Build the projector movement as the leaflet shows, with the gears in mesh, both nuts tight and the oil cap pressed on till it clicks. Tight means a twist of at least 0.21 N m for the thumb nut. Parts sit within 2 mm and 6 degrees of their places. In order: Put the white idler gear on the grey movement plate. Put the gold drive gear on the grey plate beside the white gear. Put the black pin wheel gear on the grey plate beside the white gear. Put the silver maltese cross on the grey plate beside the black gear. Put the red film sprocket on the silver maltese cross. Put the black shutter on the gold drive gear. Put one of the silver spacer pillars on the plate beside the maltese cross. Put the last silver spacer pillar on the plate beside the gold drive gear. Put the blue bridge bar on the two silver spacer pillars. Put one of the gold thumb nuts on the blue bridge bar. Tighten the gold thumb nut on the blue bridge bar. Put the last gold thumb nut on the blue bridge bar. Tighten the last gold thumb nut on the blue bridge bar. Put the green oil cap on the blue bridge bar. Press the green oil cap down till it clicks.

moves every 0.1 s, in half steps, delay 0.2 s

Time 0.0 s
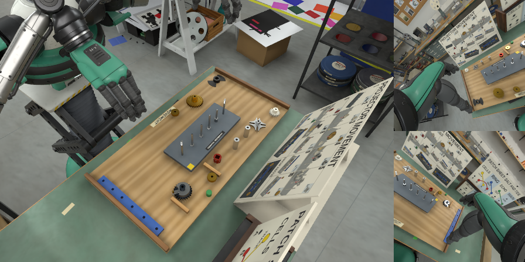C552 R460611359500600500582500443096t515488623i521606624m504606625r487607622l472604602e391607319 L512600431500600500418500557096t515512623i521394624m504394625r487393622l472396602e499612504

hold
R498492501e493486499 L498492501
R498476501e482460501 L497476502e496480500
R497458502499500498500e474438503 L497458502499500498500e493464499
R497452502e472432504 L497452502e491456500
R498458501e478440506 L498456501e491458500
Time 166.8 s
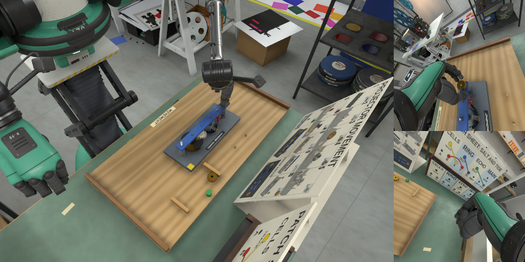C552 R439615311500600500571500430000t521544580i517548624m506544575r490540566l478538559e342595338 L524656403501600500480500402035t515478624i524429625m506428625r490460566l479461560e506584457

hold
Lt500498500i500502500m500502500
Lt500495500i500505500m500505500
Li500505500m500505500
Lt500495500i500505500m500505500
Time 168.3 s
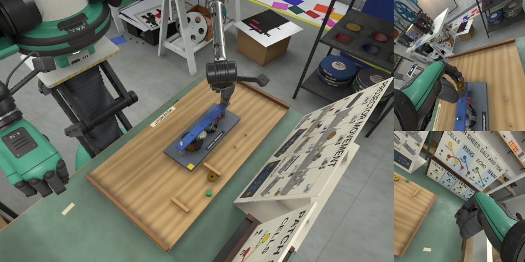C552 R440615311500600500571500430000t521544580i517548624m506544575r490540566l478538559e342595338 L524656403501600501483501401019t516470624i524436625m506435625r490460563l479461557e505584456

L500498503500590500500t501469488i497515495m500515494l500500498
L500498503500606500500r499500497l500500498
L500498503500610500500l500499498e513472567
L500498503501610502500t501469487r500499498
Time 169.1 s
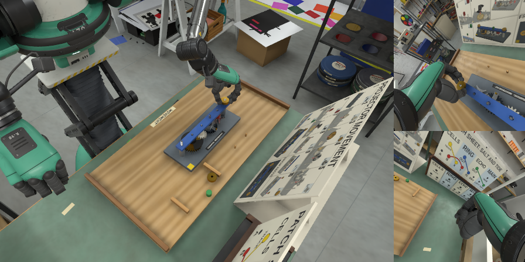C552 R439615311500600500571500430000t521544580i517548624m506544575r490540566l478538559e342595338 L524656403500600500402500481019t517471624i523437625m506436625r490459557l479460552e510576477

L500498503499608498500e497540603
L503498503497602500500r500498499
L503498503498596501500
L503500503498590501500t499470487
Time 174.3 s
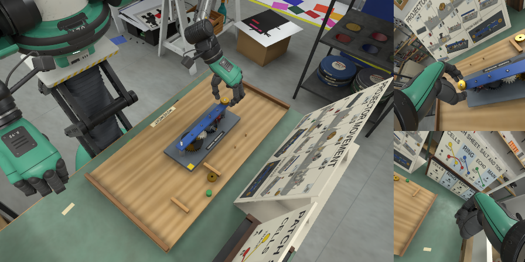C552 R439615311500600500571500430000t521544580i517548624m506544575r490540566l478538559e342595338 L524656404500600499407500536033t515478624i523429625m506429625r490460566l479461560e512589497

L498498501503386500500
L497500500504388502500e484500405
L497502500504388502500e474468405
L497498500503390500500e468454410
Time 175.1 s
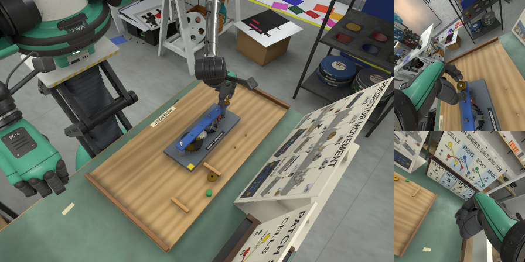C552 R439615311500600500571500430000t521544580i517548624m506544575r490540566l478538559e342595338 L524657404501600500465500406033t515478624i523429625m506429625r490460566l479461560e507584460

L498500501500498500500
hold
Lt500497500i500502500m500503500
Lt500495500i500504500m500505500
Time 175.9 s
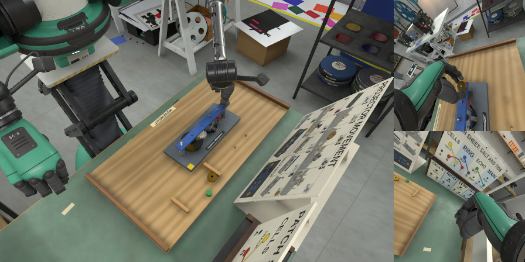C552 R440615311500600500571500430000t521544580i517548624m506544575r490540566l478538559e342595339 L524656404501600500483500401026t515474624i523433625m506434625r490460566l479461560e506585457

L500500500500502500500i500505500m500501500
L499500498500516500500i500505500m500500499
L499500498500534500500t500498500i500501500m500502499
L499500498500564500500t501486497i499505498m500508497r500500499l500499499e505476522
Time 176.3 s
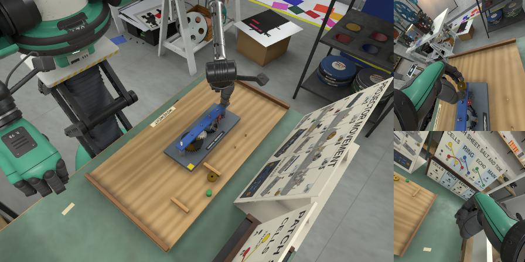C552 R440615311500600500571500430000t521544580i517548624m506544575r490540566l478538559e342595338 L524656404501600500482501402023t515475624i523437626m506436626r490460566l479461560e506585457

L500500500500590500500t503474492i498512496m499514495r500500497l501500497
L500498500500602500500t503468488i498517494m499517493
L500498500500604500500i498517494r500500497l501500497e511470561
L502498499500604500500t502469488i497518493m500516493r500500497l501500497
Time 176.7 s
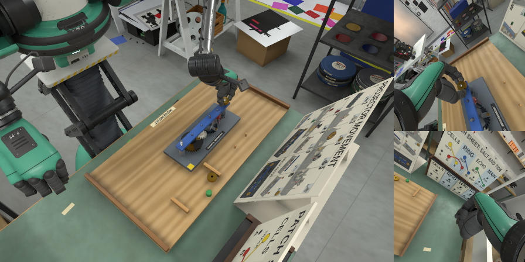C552 R439615311500600500571500430000t521544580i517548624m506544575r490540566l478538559e342595339 L524656404501600500436501423020t515472624i523437626m506438625r490460564l479461558e507581462

L499500498500606500500i497517494
L500498500500606500500i497516494r500500497l500500498e516516598
L499498498500604500500e515534609
L500500500500604500500r500499497l500499498
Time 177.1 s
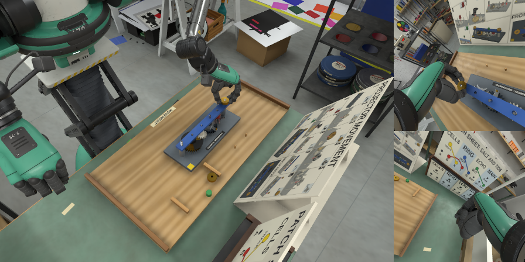C552 R440615311500600500571500430000t521544580i517548624m506544575r490540566l478538559e342595338 L524656404501600500401501489018t516472624i524438625m506438625r490460561l480461555e510576477

L498500501500604500500
L497498500500602500500
L498500501498600501500r499499499l500499499e490534570
L498500501500592503500
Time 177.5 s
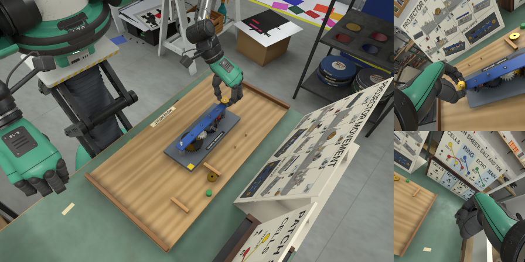C552 R440615311500600500571500430000t521544580i517548624m506544575r490540566l478538559e342595338 L524656404501600500420501561018t516472624i524438625m506438625r491460558l479460553e511583498

L498500501500584503500
L498500501500578500500r500499499l500499499
L498500501498576501500e503506495
L498500501498576501500
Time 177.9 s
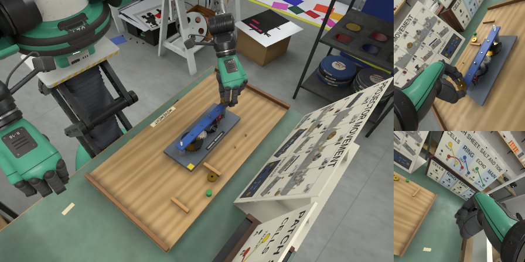C552 R440615311500600500571500430000t521544580i517548624m506544575r490540566l478538559e342595338 L524656403500600500474500596018t516472624i524438625m506438625r490459557l479459552e510587508

L500500503501580502500t501469488m500516492r500498499
L500500503501590502500
L498500501501598502500e515516430
L498500501501602502500
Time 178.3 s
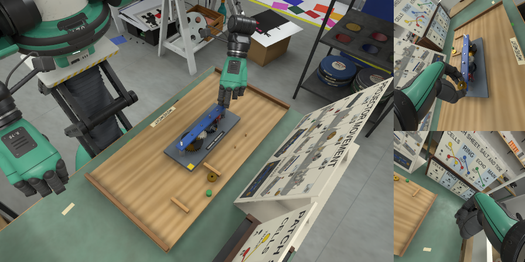C552 R439615311500600500571500430000t521544580i517548624m506544575r490540566l478538559e342595338 L524656403501600500530500596018t516471624i524437625m506438625r490457556l478458551e511590505

L500498503500606500500
L500498503500606500500e503510394
L500500503502600499500
L500498503502586499500
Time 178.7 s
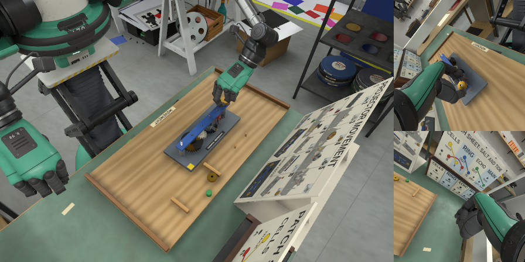C552 R440615311500600500571500430000t521544580i517548624m506544575r490540566l478538559e342595338 L524656403500600499587501550018t515471624i524438625m507438625r490457556l478458551e513594490

L500498503502570499500
L501498502503558500500e486500439
L501498502502550499500
L501498502502540499500
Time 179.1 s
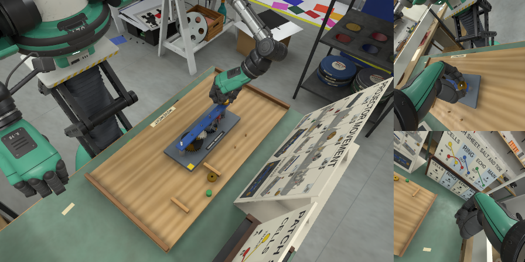C552 R440615311500600500571500430000t521544580i517548624m506544575r490540566l478538559e342595338 L524656403500600500600500494018t515472624i524438625m507438625r490457556l478458551e512595472

L501498502502534499500
L501498502500528500500
L501498502500526500500
L501498502502524499500
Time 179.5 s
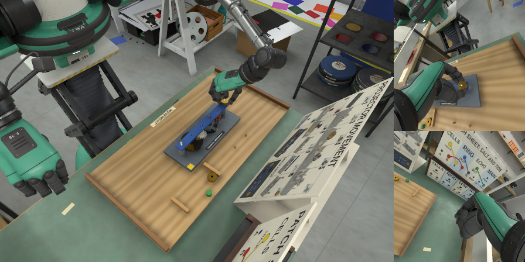C552 R439615311500600500571500430000t521544580i517548624m506544575r490540566l478538559e342595338 L524656403500600501594500466018t515471624i524438625m507438625r490457556l478458551e509595463

L501498502502524499500e492490484
L501500502499524498500
L501500502499524498500
L501498502500524500500
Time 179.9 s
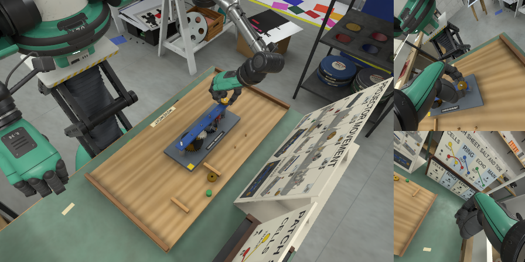C552 R439615311500600500571500430000t521544580i517548624m506544575r490540566l478538559e342595338 L524656403500600501586501450018t516471624i524437625m507438625r490457556l478458551e508595460

L501498502500524500500
L501498502500524500500
L501498502502524499500
L501498502502524499500t499470488
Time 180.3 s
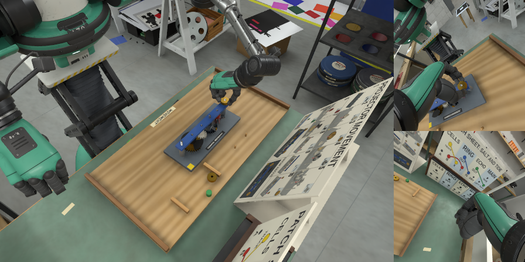C552 R439615311500600500571500430000t521544580i517548624m506544575r490540566l478538559e342595338 L524656403500600500576500436018t517472624i524437625m507438625r490457556l478458551e507594458

L501498502499524498500
L501498502499524498500
L503498500500520500500
L503498500500512500500
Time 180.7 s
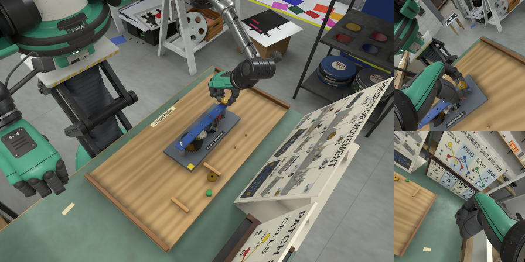C552 R439615311500600500571500430000t521544580i517548624m506544575r490540566l478538559e342595338 L524656403500600500564500424018t517472624i524437625m507439625r490457556l478458551e506594456

Lt497470488
hold
hold
L501498502500496500500t498481494i499510497m499510496
